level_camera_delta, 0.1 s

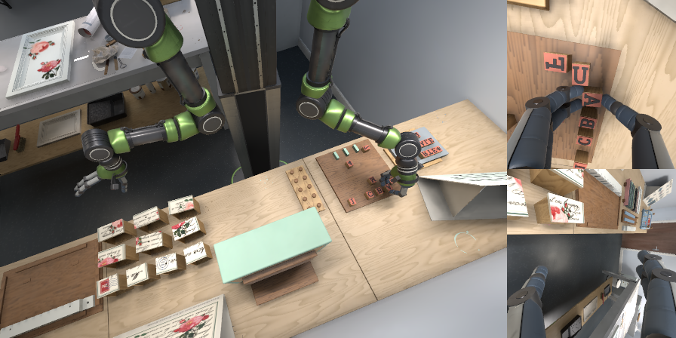R -625 717 306, -67 65 -36, -57 -76 -31, 126, tips 0 -75 146, 12 74 147, -12 74 147. L 472 909 354, -2 100 3, 39 4 -92, 24, tips 0 22 145, 12 -19 147, -12 -19 147. Base. Camera 1799, -9 89 45, 100 10 0

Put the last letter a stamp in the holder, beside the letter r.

R500500500i500500500m500500500 L500489499500500500485t500492498i500506499m500505499
